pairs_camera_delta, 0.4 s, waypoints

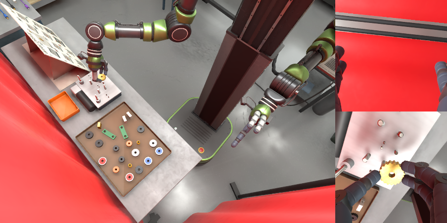R -327 -175 1031, -7 43 90, 23 -87 43, 29, tips 0 -24 145, 12 22 146, -12 22 146. L 251 81 692, -66 62 -43, -12 47 87, 126, tips 0 75 145, 12 -74 147, -12 -74 147. Base. Camera 1857, 7 -43 -90

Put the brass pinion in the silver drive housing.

R: position x=-7 y=-2 z=+29 rotation rx=+0.7 ry=-1.2 rz=-2.2 grip=-15 thumb thumb_x=+0 thumb_y=+7 thumb_z=-2 index index_x=+0 index_y=-6 index_z=-2 middle middle_x=+0 middle_y=-6 middle_z=-1 | L: position x=+0 y=+0 z=+0 rotation rx=+0.0 ry=+0.0 rz=-0.1 index index_x=+0 index_y=+0 index_z=+0 middle middle_x=+0 middle_y=+0 middle_z=+0 | base forward=+0 left=+0 turn_left=+0.0
